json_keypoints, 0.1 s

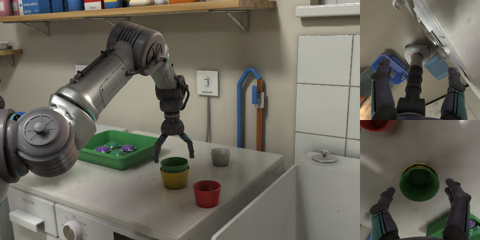R 335 -420 78, 0 0 -100, 0 100 0, 77, tips 0 -45 96, 8 44 97, -8 44 97. L 325 -19 169, 0 0 -100, 0 -100 0, 83, tips 0 50 96, 8 -49 97, -8 -49 97. Camera -573 -296 400, 96 -15 -24, -16 -99 -4
{"right": {"points": [335.3, -420.1, 198.5, 335.4, -468.8, 78.5, 335.4, -371.5, 78.4], "thumb": [0.0, -44.9, 95.7], "index": [7.6, 43.6, 97.1], "middle": [-7.6, 43.8, 97.0]}, "left": {"points": [325.4, -18.8, 289.4, 325.3, -70.4, 169.4, 325.3, 32.8, 169.4], "thumb": [0.0, 50.0, 96.0], "index": [7.6, -49.3, 96.7], "middle": [-7.6, -49.3, 96.7]}}

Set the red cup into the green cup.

{"right": {"points": [310.1, -432.2, 213.0, 310.0, -480.9, 93.0, 310.1, -383.6, 93.0], "thumb": [0.0, -44.8, 95.7], "index": [7.6, 43.9, 97.0], "middle": [-7.6, 43.2, 97.0]}, "left": {"points": [325.2, -18.8, 289.4, 325.2, -70.4, 169.4, 325.2, 32.8, 169.4]}}
